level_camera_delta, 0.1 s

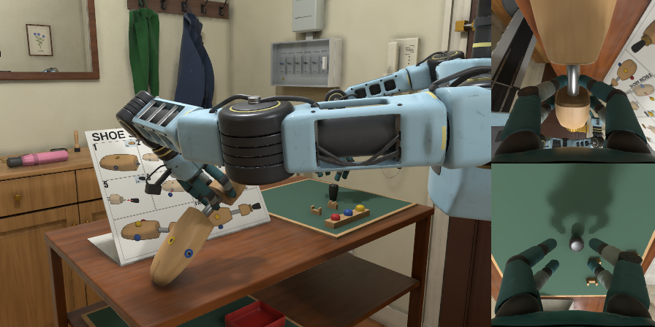R 263 297 1252, -1 100 -1, 67 0 -75, 45, tips 19 -31 131, 19 30 131, -19 31 131, -19 -31 131. L -59 240 818, 56 76 33, -57 6 82, 11, tips 19 14 130, 19 -14 131, -19 -32 131, -19 31 131. Base. Camera 387, 0 21 98, 100 0 0

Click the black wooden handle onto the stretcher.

R503502502501499499501t500500500i500501500m500500500r500500500 L500499500500500500489t500482492i499527485m499532489r499467487 B500500500
